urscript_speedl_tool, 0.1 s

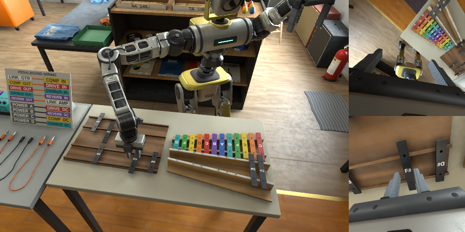R -178 803 572, 0 100 0, 99 0 -15, 32. L 437 315 750, 0 100 0, -94 0 -34, 110. Base. Camera 852, 0 70 71, 100 0 0

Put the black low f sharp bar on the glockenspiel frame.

speedl(in_tool([-0.003, -0.003, 0.008, 0.00, 0.00, 0.00]), a=5) # right
rq_move(180) # right
speedl(in_tool([0.000, 0.000, 0.000, 0.00, 0.00, 0.00]), a=5) # left
rq_move(0) # left
set_base([0.000, 0.000, 0.00])
